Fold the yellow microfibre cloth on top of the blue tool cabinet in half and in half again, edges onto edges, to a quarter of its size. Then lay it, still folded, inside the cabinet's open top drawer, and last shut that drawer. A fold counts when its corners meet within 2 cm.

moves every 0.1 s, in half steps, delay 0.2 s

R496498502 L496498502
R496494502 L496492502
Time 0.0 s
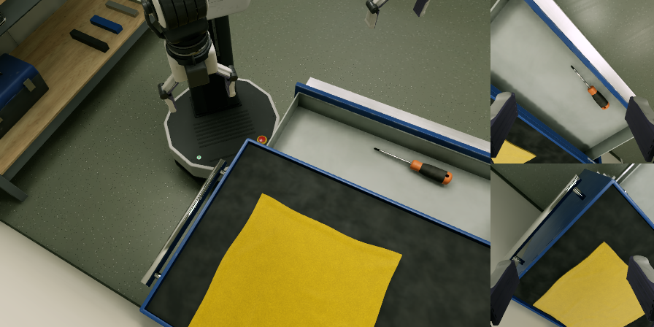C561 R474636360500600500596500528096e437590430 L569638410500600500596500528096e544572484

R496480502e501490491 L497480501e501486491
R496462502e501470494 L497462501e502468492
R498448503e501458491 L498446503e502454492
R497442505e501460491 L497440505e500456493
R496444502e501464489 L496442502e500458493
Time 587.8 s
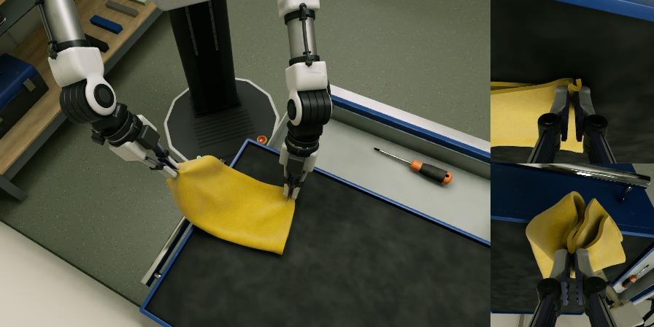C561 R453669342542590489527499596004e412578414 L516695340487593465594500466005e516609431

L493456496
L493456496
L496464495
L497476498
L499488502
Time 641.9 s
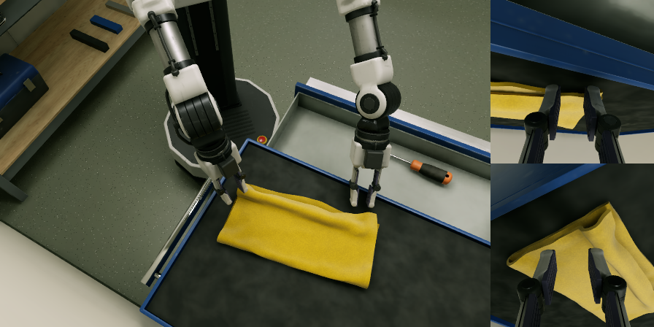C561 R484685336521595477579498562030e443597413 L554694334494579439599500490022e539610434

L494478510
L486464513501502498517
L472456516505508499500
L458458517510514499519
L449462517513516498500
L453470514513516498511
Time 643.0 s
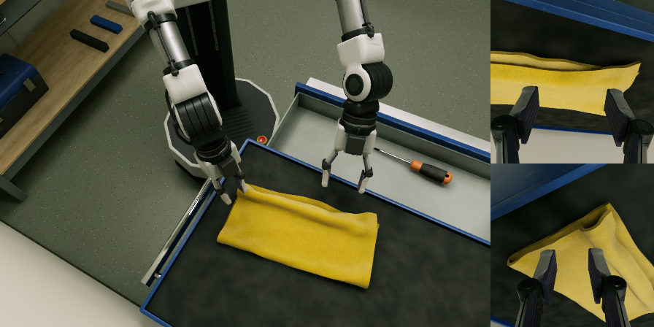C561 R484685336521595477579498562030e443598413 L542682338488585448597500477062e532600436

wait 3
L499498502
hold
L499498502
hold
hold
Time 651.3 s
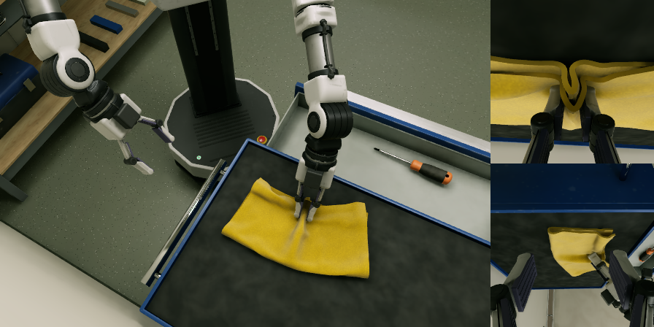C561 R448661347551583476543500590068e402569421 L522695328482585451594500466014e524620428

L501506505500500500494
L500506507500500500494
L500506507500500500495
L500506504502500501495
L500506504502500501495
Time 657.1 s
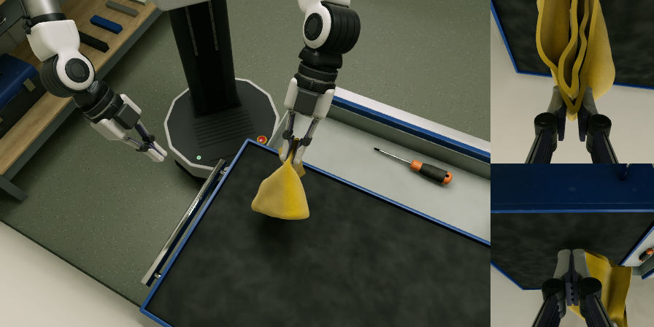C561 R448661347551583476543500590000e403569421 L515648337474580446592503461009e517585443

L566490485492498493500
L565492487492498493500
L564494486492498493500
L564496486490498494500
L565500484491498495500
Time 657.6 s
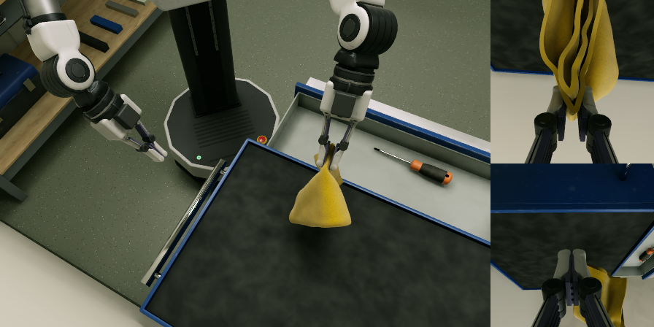C561 R448661346551583476543500590000e402569421 L531646332479578442593497462009e526588441

L566500482490500494500
L563502483490500494500
L563504483490500494500
L562504485491500495500
L548504488493500496500
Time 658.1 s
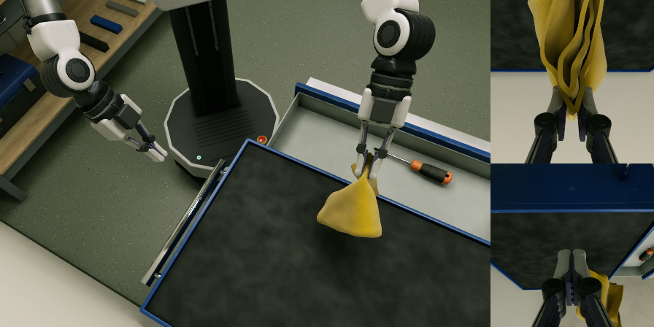C561 R448661346551583476543500590000e402569421 L546647327482575436592490463009e535595439

L533502494495498497500
L516500500
hold
L497496505498500499500
L497496505
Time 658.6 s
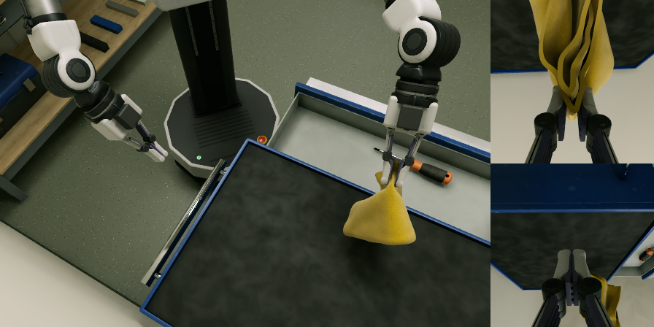C561 R448661346551583476543500590000e402569421 L556648324484573433592487463009e542602437

L499498506498500499500
hold
hold
hold
hold
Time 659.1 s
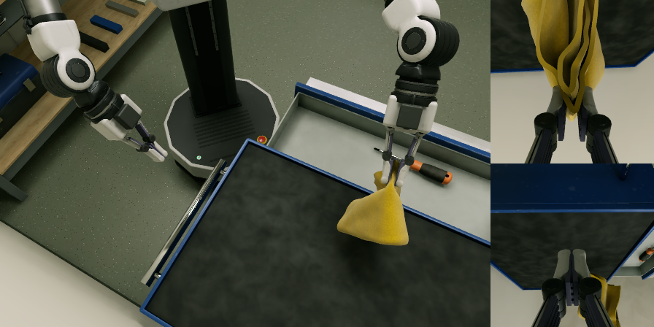C561 R448661347551583476543500590000e402569421 L556647324484572433592486463009e542602437

L498498503
hold
hold
L497498505
hold
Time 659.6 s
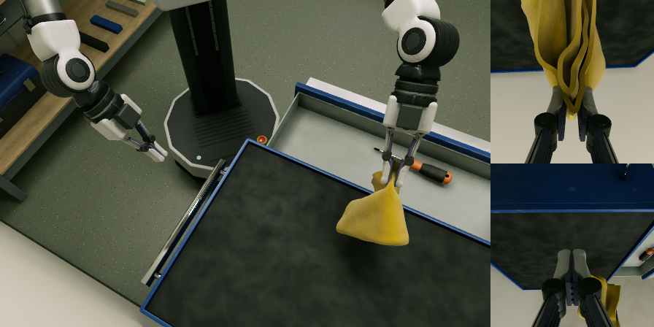C561 R448661347551583476543500590000e402569421 L556647324484573433592486463009e541602437

hold
hold
hold
hold
L496514507502500501500
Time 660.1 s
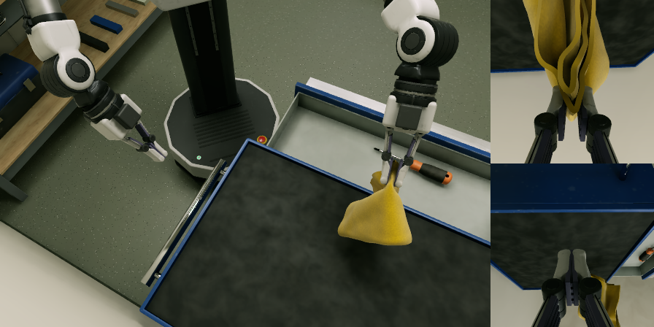C561 R448661347551583476543500590000e402569421 L555647324484572433592486463009e541602437

L492530509503500502500
L484546512505498503500
L478548515505498503500
L467550521510498499500
L459546523512500495500
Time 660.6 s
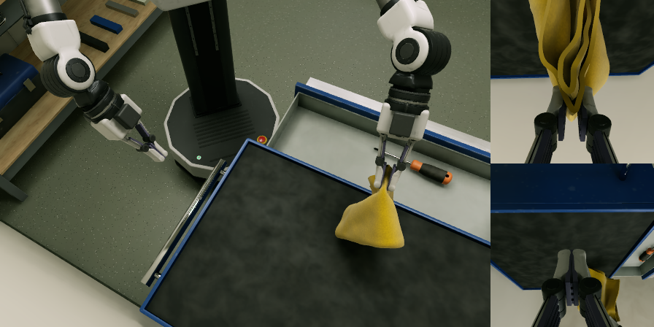C561 R448661347551583476543500590000e402569421 L553654325483574435592489464009e541603437

L454544524512500495500
L454542524512498495500
L456542525511498497500
L456540525507500500500
L456542525506500501500
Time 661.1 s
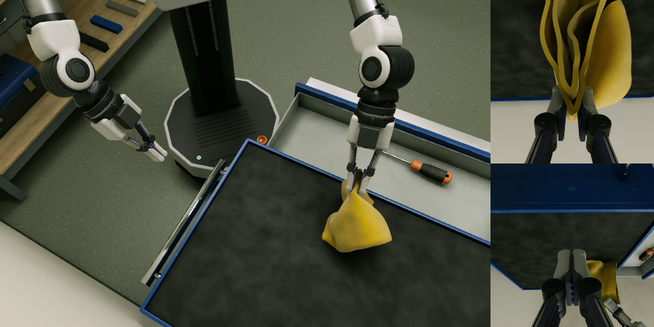C561 R448661347551583476543500590000e402569421 L543666330486580442593490464009e535600436

L456540525506500501500
L456542525507500500500
L454540524507500500500
L456540525508500502500
L453538526506500506500
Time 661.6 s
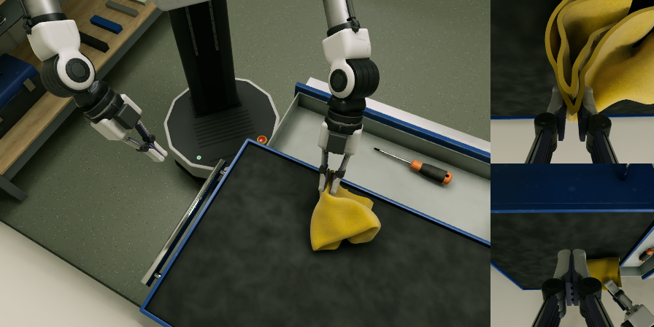C561 R448661347551583476543500590000e402569421 L532677335486583446593492463009e527598436

L453536526505500507500
L453536526505500507500
L452534528505500507500
L450530527504500505500
L459520523502500504500
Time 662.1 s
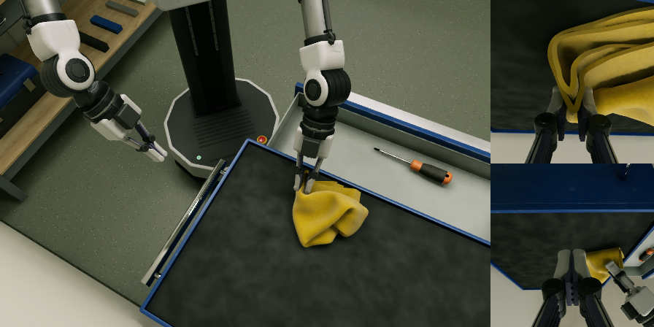C561 R448661347551583476543500590000e402569421 L521687340483585451593497463009e520599435

L470510515
L487502511
L496500507
hold
hold
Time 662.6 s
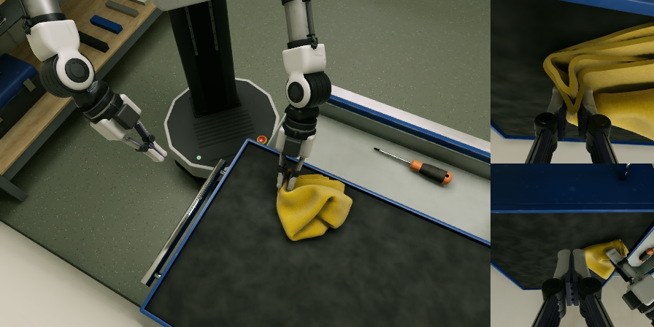C561 R448661347551583476543500590000e402569421 L513690343481586452593500464009e514599435

hold
hold
L501498503
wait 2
L502498504
hold
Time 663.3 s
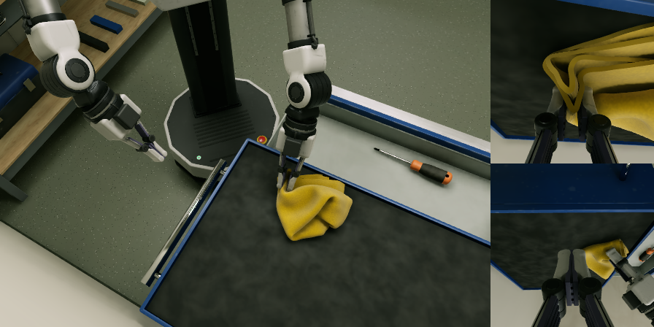C561 R448661346551583476543500590000e402569421 L513691343481586452593500464009e514599435

hold
L500498504500500500509
L498498503500500500513
L495498504
L494498506500500500511
L496498507
L493494508500500500511
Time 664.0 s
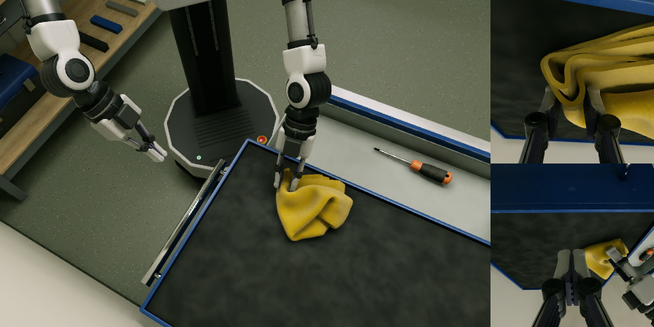C561 R448661346551583476543500590000e402569421 L513690343481586452593500464022e514599435

L491490508
L488484509500500500504
L488472509
L491458508
L493444508
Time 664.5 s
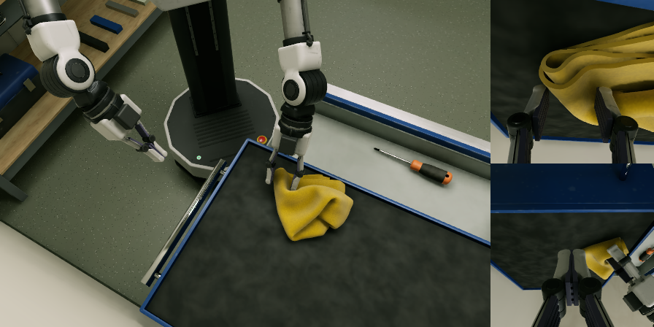C561 R448661346551583476543500590000e402569421 L510689344482586452593500464045e512597436

L499434509499502502500
L515436513496506502500
L531444518494510503500
R502498504 L536462518494512503500
L529476514495510504500
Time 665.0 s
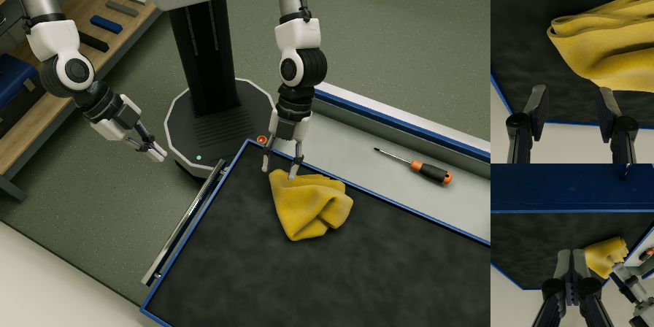C561 R448661346551583476543499590000e402569421 L510676346480585451593500462045e510589440

L516488509
hold
L500498504
hold
hold
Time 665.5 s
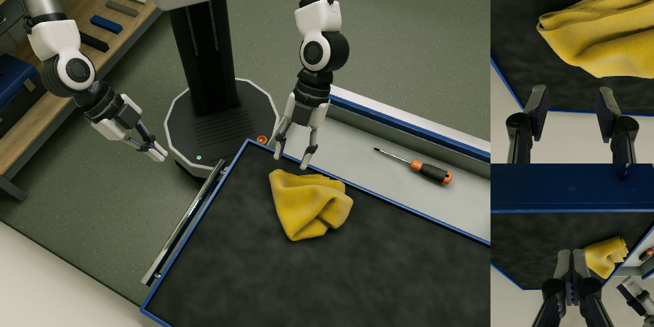C561 R448661347551583476543500590000e402569421 L515670348475583450590501456045e516584443

L517500498500492500504
L533500491501486498511
L551502483501478498500
L562504480501474498507
L567508479501470498500
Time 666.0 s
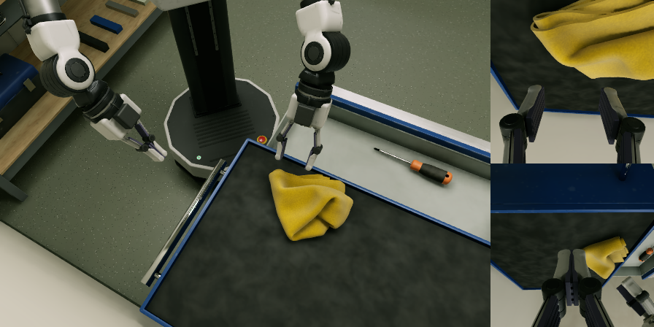C561 R448661347551583476543500590000e402569421 L518670347478583449592500461055e517585442

L566510478501468498500
L564518477500466500500
L560522476498468499500
L547522483498476499500
L529516489498482499500
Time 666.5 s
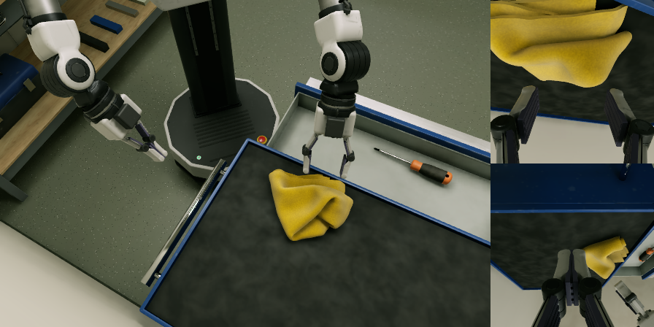C561 R448661347551583476543500590000e402569421 L533673341491584447599500484062e524590439

L514506496
hold
hold
hold
hold
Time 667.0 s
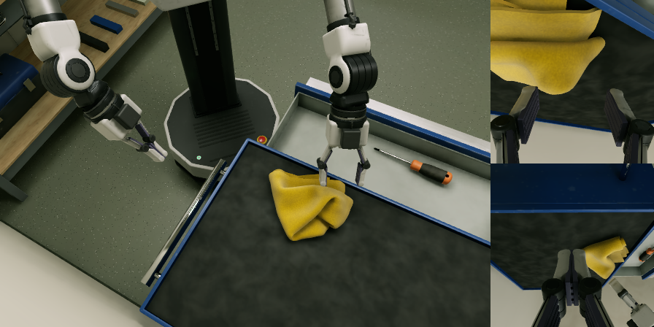C561 R448661347551583476543500590000e402569421 L540677338499584446600500497062e527595437

L498502496
L493508489500500500503
L488514481
L485520478
L487524479
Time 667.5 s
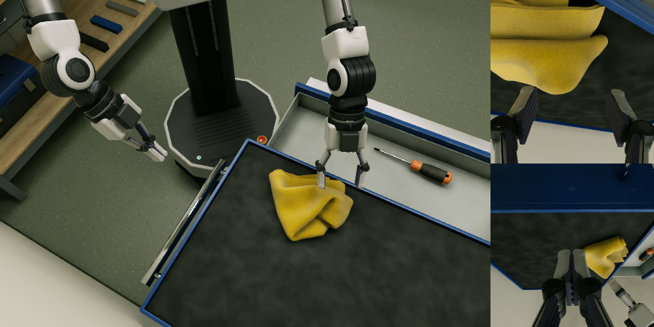C561 R448661347551583476543500590000e402569421 L539678336499584446600500497065e527597436

L491530483
L495532488
L498532492
L499526497
L501518498
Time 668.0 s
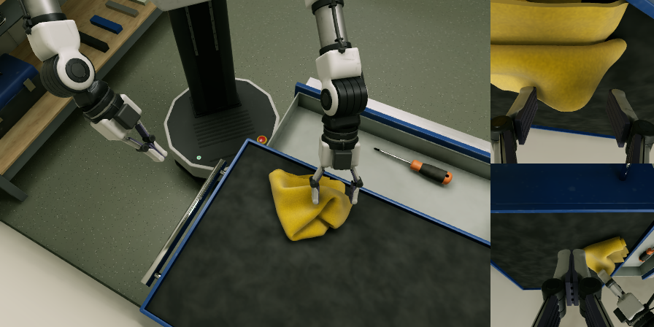C561 R448661347551583476543500590000e402569421 L537685331499584446600500497065e526606432

hold
L501502503
hold
hold
L500498504500500500480
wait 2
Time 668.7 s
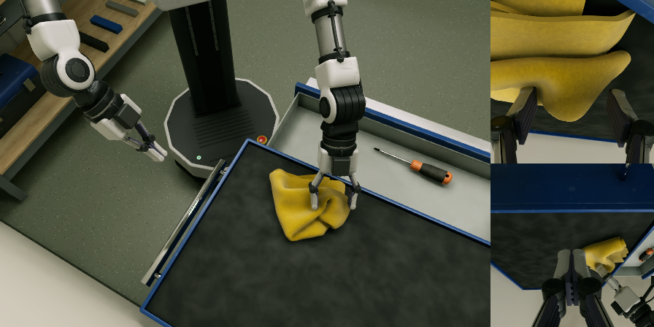C561 R448661347551583476543500590000e402569421 L537689330499584446600500497065e526610431

hold
hold
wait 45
L502498504500500500490
L502498504500500500490
L501500503500500500490
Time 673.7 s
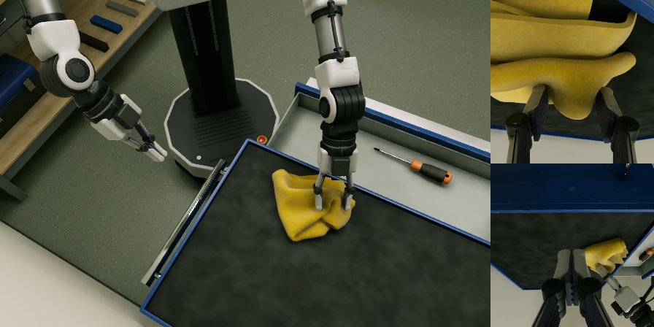C561 R448661347551583476543500590000e402569421 L537689330499584446600500497045e526610431

L500500504500500500490
L500498504500500500490
L500498504500500500494
hold
hold
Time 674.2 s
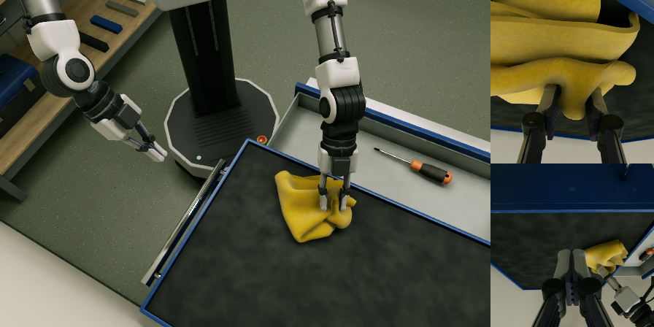C561 R448661347551583476543500590000e402569421 L537689330499584446600500497023e526610431

L501498503500500500490
L501498503500500500490
L501498505500500500493
L501498505498500499493
L500498504498500499495
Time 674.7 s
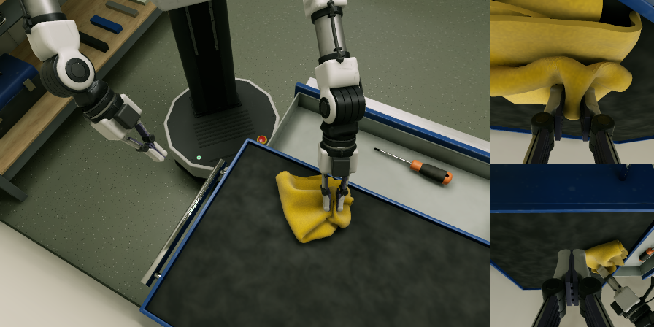C561 R448661347551583476543500590000e402569421 L537689330499584446600500497011e526610431

L501498503500500500495
L501498503500500500495
hold
hold
hold
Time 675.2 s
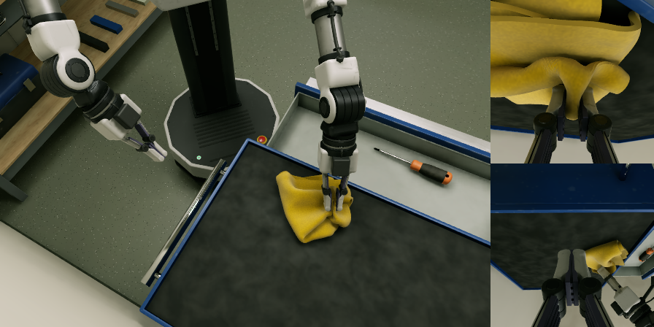C561 R448661347551583476543500590000e402569421 L537689330499584446600499497010e526610431

L499486506
L496472507499502502500
L492456507499506502500
L491448508497508501500
L486444508497508501500
L483446509497508501500
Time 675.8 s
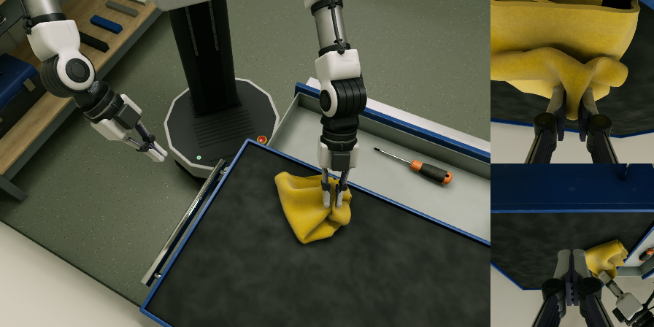C561 R448661347551583476543500590000e402569421 L536683330497584445600500495010e526606432

L476450509499508502500
L470454513499510502500
L463458513499510502500
L461458512497510501500
L460460514497510501500
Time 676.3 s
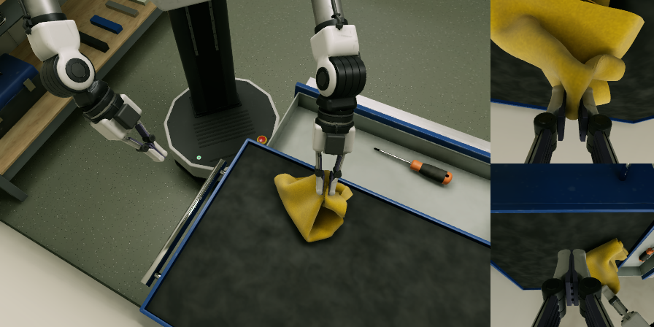C561 R448661347551583476543499590000e402569421 L530671332493583444599500488010e523598435

L463462513497510501500
L468470512500508500500
L479480509
L490488506
L498496503499502502500
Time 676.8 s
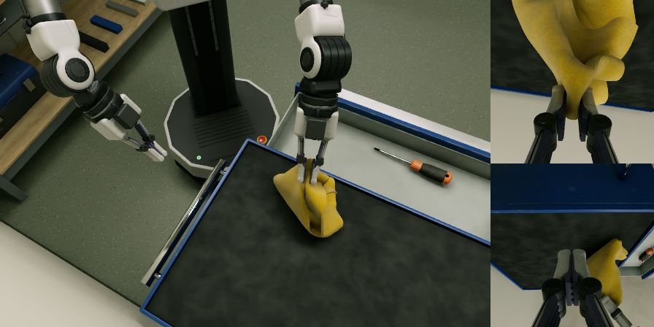C561 R448661347551583476543500590000e402569421 L521662334490582444598500481010e517591439

hold
hold
hold
hold
hold
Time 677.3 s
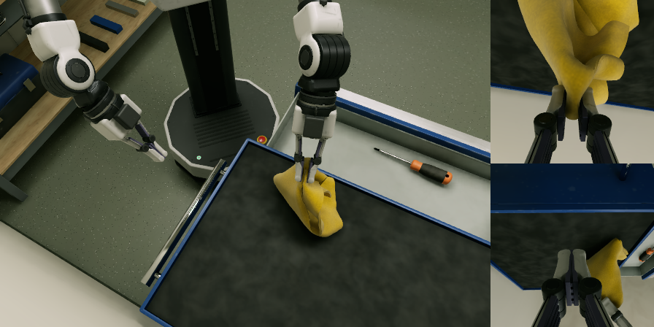C561 R448661347551583476543500590000e402569421 L520662334489582444598500481010e516590439

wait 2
L503480506500502500500
L506462510497504501500
L509440512
L511430513497504501500
L514424512497504501500
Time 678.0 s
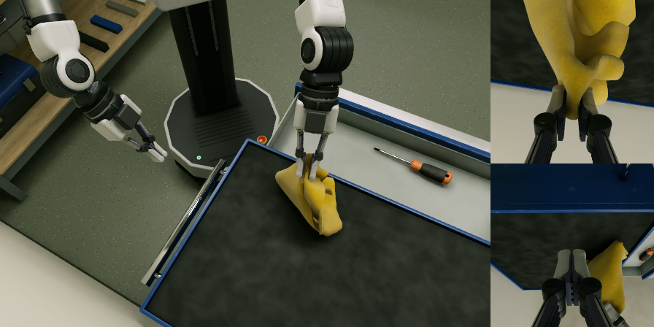C561 R448661346551583476543499590000e402569421 L521657335488581443598500479010e516588440

L515424511497506501500
L518426505495504501500
L520426502493502500500
L523428500491502499500
L525426496489502499500
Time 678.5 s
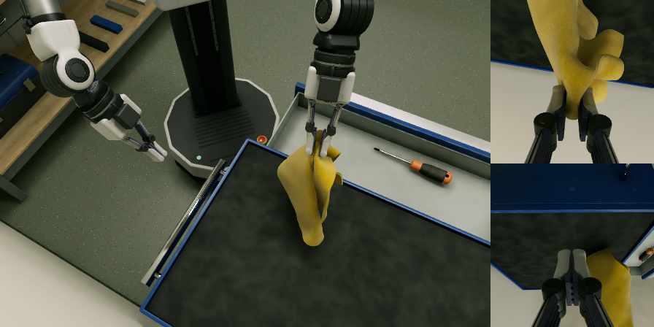C561 R448661347551583476543499590000e402569421 L524639336486579441597500477010e519581445

L528428495488500498500
L529428494488500498500
L529428494488500500500
L529430494488500500500
L523446497491500499500
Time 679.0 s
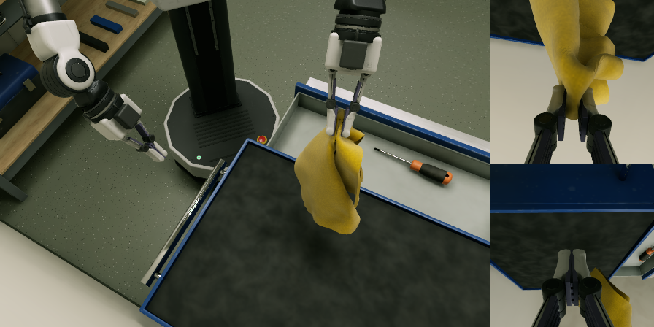C561 R448661347551583476543500590000e402569421 L531622334487574434597496476010e523577448

L514462499494502499500
L506482501
L503492502498500499500
hold
hold
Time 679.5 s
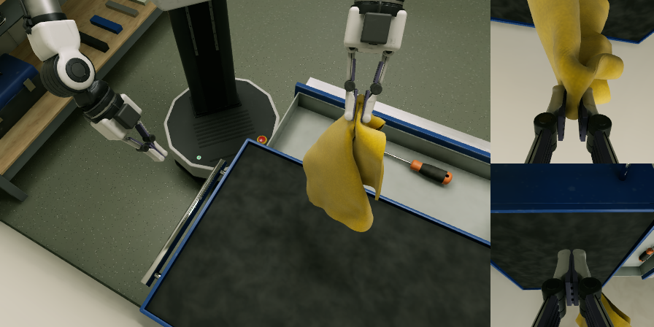C561 R448661347551583476543500590000e402569421 L535612333486571431597495476010e526578449

hold
hold
L500498504
hold
hold
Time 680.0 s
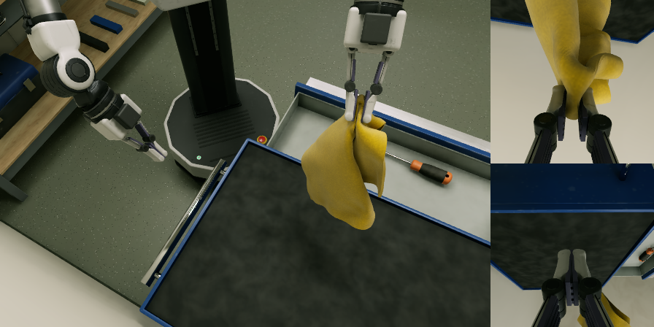C561 R448661347551583476543500590000e402569421 L535612333487571431597495476010e526577449

hold
hold
hold
hold
hold
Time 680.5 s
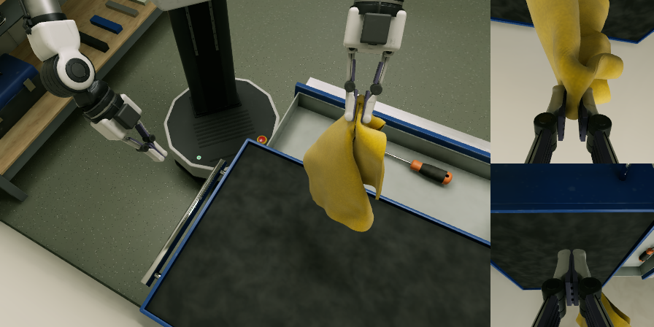C561 R448661347551583476543500590000e402569421 L535612333487571431597495476010e526578449

hold
hold
hold
hold
hold
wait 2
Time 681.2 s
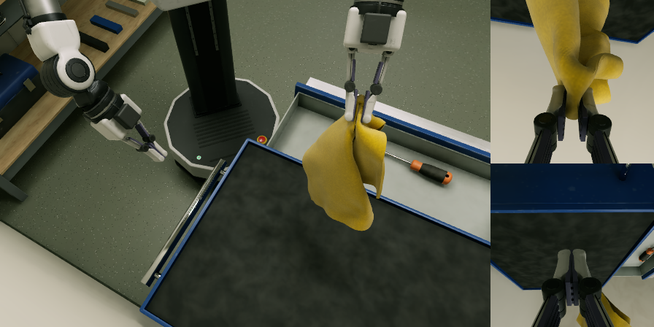C561 R448661347551583476543500590000e402569421 L535612333487571431597495476010e526578449

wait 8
R501498503500500500540
R501498503500500500540
R501498503500500500540
R500498504500500500540
R500498504500500500540
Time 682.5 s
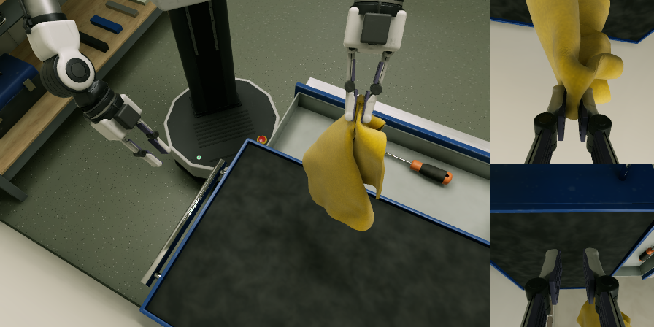C561 R448661347551583476543499590033e402569421 L535612333487571431597495476010e526578449

R501498503498500499540
R501498503498500499520
hold
hold
hold
